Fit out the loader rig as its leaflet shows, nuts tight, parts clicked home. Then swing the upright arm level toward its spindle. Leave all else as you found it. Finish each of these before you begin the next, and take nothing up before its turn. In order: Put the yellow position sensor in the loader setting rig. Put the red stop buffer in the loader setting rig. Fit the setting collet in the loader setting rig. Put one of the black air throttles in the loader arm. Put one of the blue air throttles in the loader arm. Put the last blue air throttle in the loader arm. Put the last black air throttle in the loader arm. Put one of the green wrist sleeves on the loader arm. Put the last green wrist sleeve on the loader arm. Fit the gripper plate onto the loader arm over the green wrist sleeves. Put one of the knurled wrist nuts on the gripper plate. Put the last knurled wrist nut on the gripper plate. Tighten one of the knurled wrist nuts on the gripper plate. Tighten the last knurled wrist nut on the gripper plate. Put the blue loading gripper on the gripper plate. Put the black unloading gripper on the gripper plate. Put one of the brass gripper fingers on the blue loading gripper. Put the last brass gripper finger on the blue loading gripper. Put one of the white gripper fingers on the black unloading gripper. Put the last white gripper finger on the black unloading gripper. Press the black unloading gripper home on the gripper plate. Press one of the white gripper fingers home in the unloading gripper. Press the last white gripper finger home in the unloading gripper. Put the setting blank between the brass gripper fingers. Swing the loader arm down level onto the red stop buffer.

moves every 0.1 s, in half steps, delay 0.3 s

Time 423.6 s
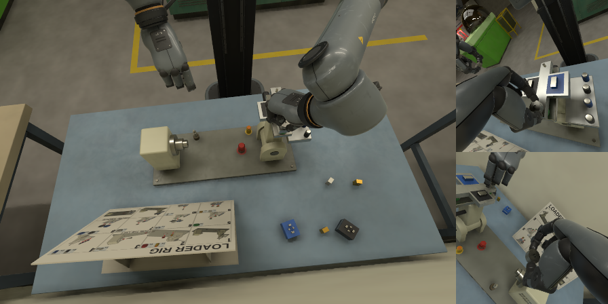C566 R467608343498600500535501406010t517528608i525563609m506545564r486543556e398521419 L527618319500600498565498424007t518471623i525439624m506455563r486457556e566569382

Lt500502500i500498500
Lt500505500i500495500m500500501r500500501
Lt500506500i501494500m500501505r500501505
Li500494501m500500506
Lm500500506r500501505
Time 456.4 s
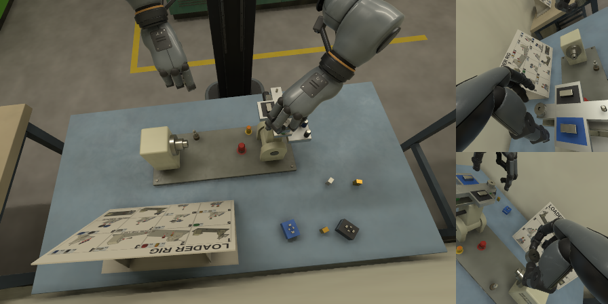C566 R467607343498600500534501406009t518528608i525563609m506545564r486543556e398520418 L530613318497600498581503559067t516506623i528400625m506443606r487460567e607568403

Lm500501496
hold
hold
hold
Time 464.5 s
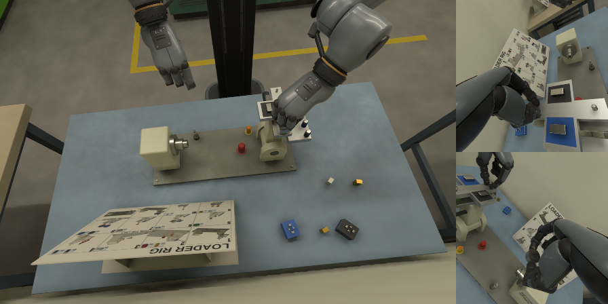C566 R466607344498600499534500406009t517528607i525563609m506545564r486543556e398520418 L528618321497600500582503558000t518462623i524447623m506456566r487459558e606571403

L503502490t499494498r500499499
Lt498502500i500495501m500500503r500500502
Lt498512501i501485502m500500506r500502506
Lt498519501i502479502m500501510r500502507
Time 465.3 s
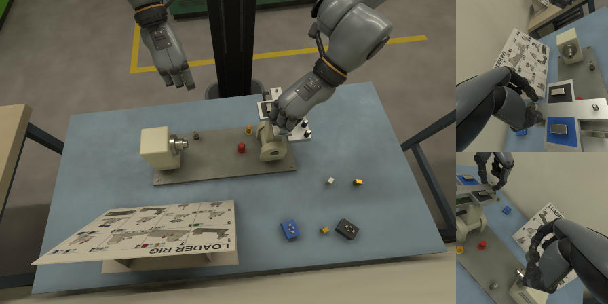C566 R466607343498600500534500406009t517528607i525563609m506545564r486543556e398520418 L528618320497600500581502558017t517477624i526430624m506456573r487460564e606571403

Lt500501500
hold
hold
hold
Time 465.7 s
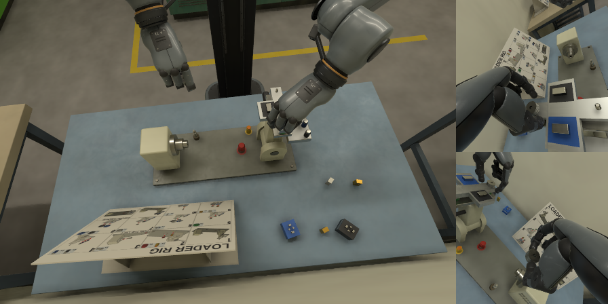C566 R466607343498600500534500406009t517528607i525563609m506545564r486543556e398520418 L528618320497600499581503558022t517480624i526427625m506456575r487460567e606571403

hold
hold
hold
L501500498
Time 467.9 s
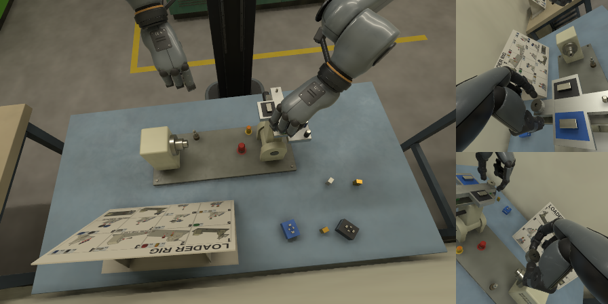C566 R467607343498600500534501406009t517528607i525563609m506545564r486543556e398520418 L529617317498600498584503554022t517480624i526427625m506456575r487460567e605571402

hold
L500500500
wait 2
L499502502t500495500i500506500
L498502503
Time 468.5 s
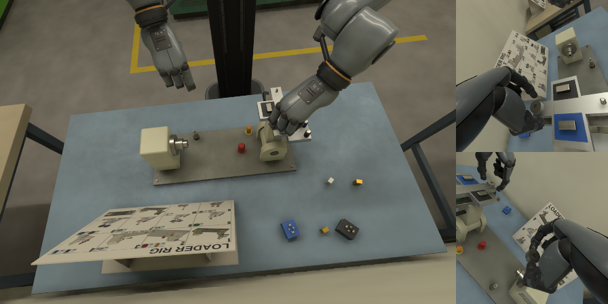C566 R467607343498600500534501406009t517528607i525563609m506545564r486543556e398520418 L529617318498600498584503554022t517480624i526427625m506456575r487460567e605571402

Lt500495500i500506500
Lt500496500i500506500
Lt500496500i500506500
Lt500496500i500506500
Lt500499500i500503499
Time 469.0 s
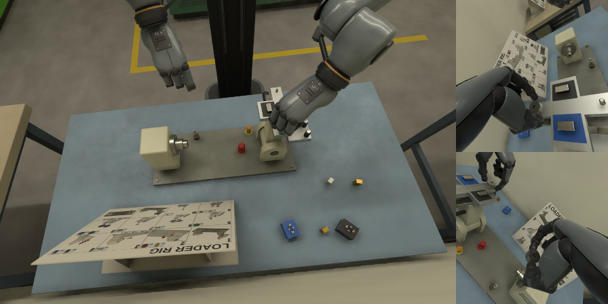C566 R467607343498600500534501406009t517528607i525563609m506545564r486543556e398520418 L529617318498600498584503554014t517475624i525433625m506456575r487460567e605571402

Lt500495498i499507497m500500499r500500498
Lt501490497i499511496m500500497r500500497
Lt501489497i499512496r500500497
Lt501489497m500500497r500500497
Lm500500497r500500497
Lm500500497r500500497
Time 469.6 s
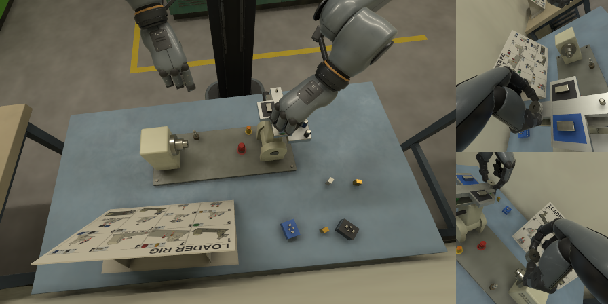C566 R466607343498600500534501406009t517528607i525563609m506545564r486543556e398520418 L529618318498600498584503554009t516473623i525438625m506456572r487460564e605571402

Lt502489498i499512496m500500497r500500497
Lt502487497i499514495m500500497r500500497
Lt503484496i499517494m500500497
Lt503483495i499518493m500500497r500499498
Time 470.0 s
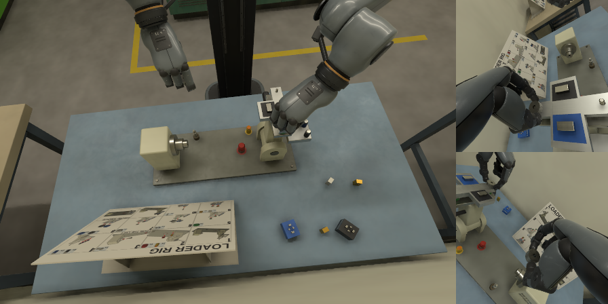C566 R466607343498600500534501406009t517528607i525563609m506545564r486543556e398520418 L529618318498600498584503554009t516472623i525438625m506456569r487460561e605571402

Lm500500497r500499498
Lt503483495m500499498
L500500500500504500500
L500498500500510500500r500499499
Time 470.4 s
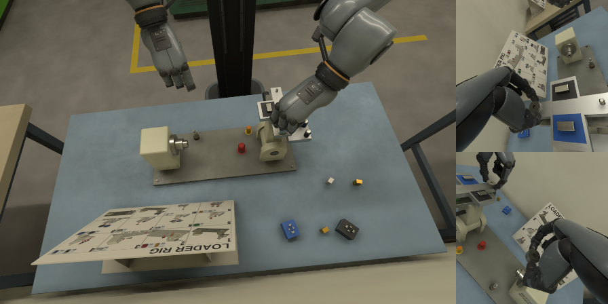C566 R466607343498600500534501406009t517528607i525563609m506545564r486543556e398520418 L529618318498600498584503554008t516472623i525438625m506456565r487459558e605571402

L500498500500514500500
L500500500500516500500
L500500500500518500500
L499500502500520500500
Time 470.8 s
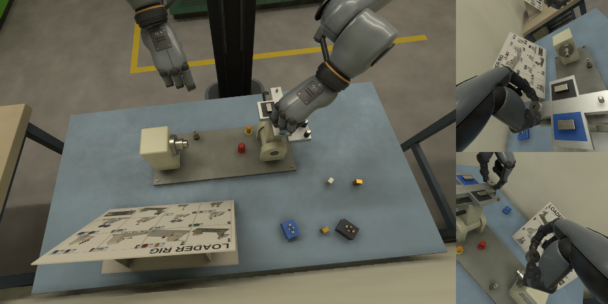C566 R466607343498600500534501406009t517528607i525563609m506545564r486543556e398520418 L529618318498600498587503549009t517472623i525438625m506455564r486458556e605571401

L499500502502520501500
L499500502502518501500
L500500500500518500500
L500498500500518500500
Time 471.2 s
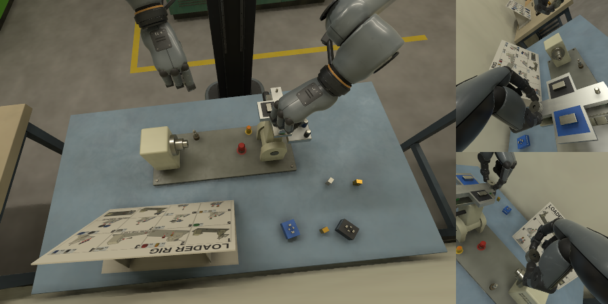C566 R467607343498600500534501406009t517528607i525563609m506545564r486543556e398520418 L529618318497600499593503537009t518472623i525438625m506455564r486458556e603572399

L499498497500520500500
L500500496500518500500
L500498496500514500500
L499498497500510500500
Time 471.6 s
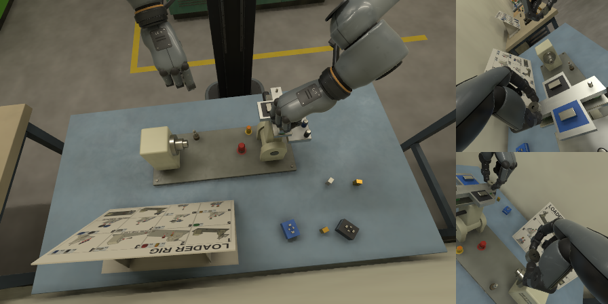C566 R467607343498600500534500406009t517528607i525563609m506545564r486543556e398520418 L528618319497600500597503523008t518472623i525439624m506455564r486458556e600573397

L499498497499506502500t500482495i499517494
hold
L500500496498500499500
hold
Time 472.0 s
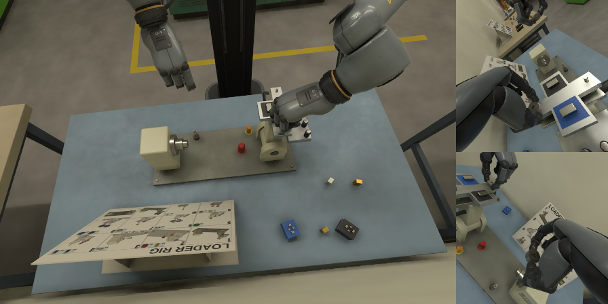C566 R467607343498600500534500406009t517528607i525563609m506545564r486543556e398520418 L528618319496600500599503516008t519472623i525439624m506455564r486458556e598574396

hold
L499500497500500500500t499482495i499516494
hold
hold
L499500497
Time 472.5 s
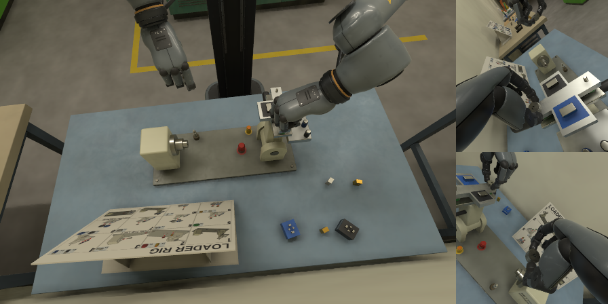C566 R467607343498600500534500406009t517528607i525563609m506545564r486543556e398520418 L528618319497600500599503515008t518472623i525440625m506455564r486458556e598574396

Lt499485496i499513495
L500500496500494500500t500494498i500506498
L501500494500486500500t501500500i500499500
L501500494500478500500t500501500i500499500
L503500495500470500500t500501500i500498500
L504502498500466500500t499502500i500498500
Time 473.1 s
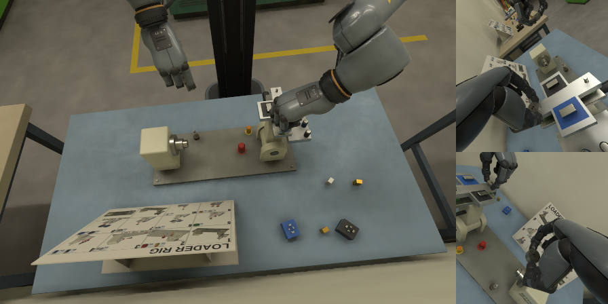C566 R467607343498600500534500406009t517528607i525563609m506545564r486543556e398520418 L528618319497600500598503520010t518473623i525439625m506455564r486458556e599574397

L503500499499466502500t499504500i500496500m500500501r500500501
L502500501499470502500t499506500i501491500m500501505r500501505
L502500501500476500500t500504500i501492500m500502507
L500500500500486500500t500501500i501496500m500501507r500501505
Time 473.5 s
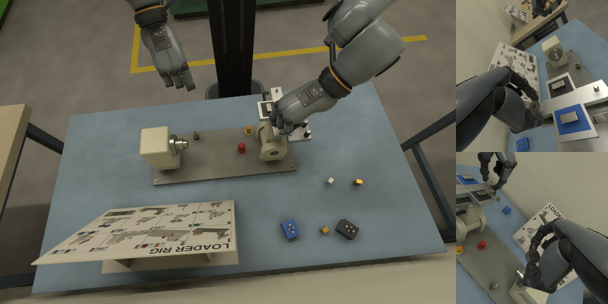C566 R466607343498600500534501406009t517528607i525563609m506545564r486543556e398520418 L529618318497600499590503542015t518476624i525435625m506455564r486458557e603573400

Rt502504499i500494497 Lm500500506r500501505
Lr500501505
hold
Lm500500501
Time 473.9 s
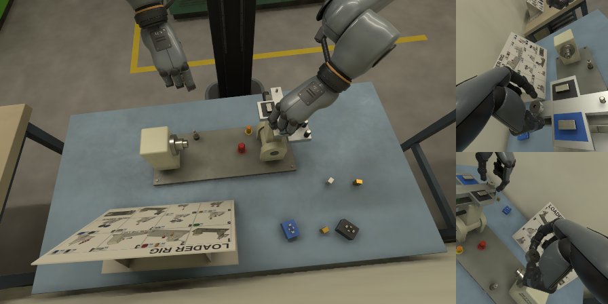C566 R466607343498600500534501406009t517528607i525563609m506545564r486543556e398520418 L529618318497600499585504553021t517480624i526428625m506457572r487459562e605572402

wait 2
Lt500496500i500505500
Lt499495500
Li499505500
Lt500496500i500505500
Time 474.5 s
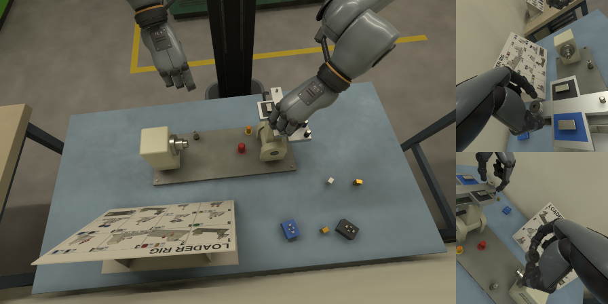C566 R467607343498600500534501406010t518527608i525562609m506545564r486543556e398520418 L529618318496600499585504552020t517479624i526428625m506456575r487460566e605572402

Lt500496500i499505500
Lt500496500i499505500
Lt500498499i500503499
Lt501487496i499513495m500500498r500500499
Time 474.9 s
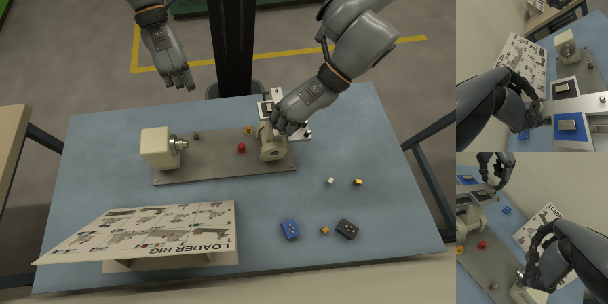C566 R467607343498600500534501406010t518527608i525562609m506545564r486543556e398520418 L529618318497600499585504552011t517474624i525435625m506456575r487460566e605572402

Lt503477492i498522490m500500497r500500497
Lt504472490i498526488m500500497
Lm500500497r500500497
Lm500500497r500500497
Lm500500497r500500497
Lm500500497r500500497
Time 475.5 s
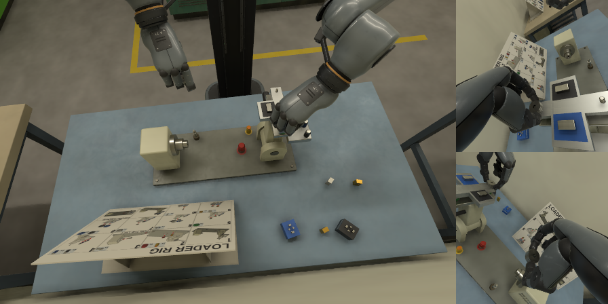C566 R467607343498600500534501406010t518527608i525562609m506545564r486543556e398520418 L529618318497600499585504552007t515471623i525438624m506456572r487460564e605573402

hold
Lm500500497r500499497
hold
hold
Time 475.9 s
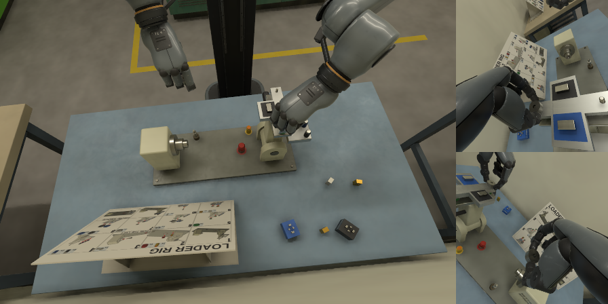C566 R467607343498600500534501406010t518527608i525562609m506545564r486543556e398520418 L529618318497600499585504552007t515471623i525438624m506456567r487460560e605573402

Lm500499498r500499499
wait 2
Rt500505498i500495498 L500498500500504500500
L500498500500508500500
L500498500500512500500
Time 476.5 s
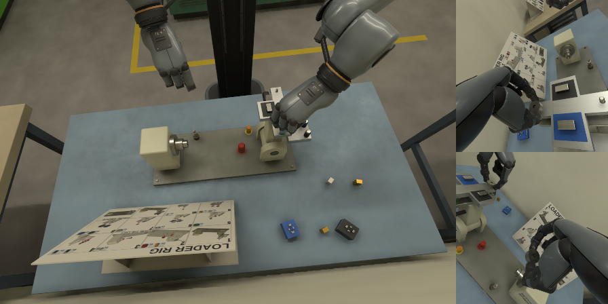C566 R467607343498600500534501406010t518527608i525562609m506545564r486543556e398520418 L529618318497600499585504553008t515471623i525438624m506455564r487458557e605573402

L500498500500516500500
L500498500500516500500
L500498500500516500500e492494491
L500498500500516500500
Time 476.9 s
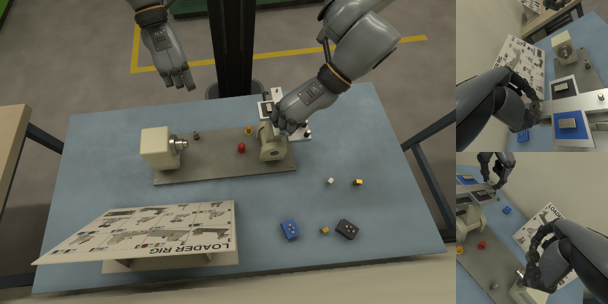C566 R466607343498600500534501406009t517528608i525562609m506545564r486543556e398520418 L529618318497600499588504547008t516471623i525438624m506455564r487458557e604573401

L500498500500516500500
L500498500500516500500
L500498500500516500500
L499498502500516500500
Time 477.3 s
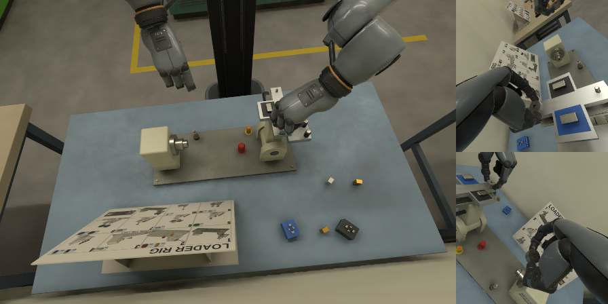C566 R466607343498600500534500406009t517528608i525562609m506545564r486543556e398521418 L529618318496600499593504536008t517471623i525438624m506455564r487458557e602573399

L499498502500516500500
L499498502500512500500
L500498500500508500500
hold
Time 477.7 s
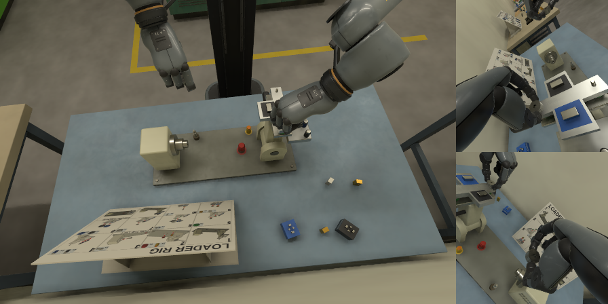C566 R466607343498600500534501406009t517528608i525562609m506545564r486543556e398521418 L528618318496600499597504525008t517471623i525438624m506455564r487458557e600573397

hold
hold
hold
hold
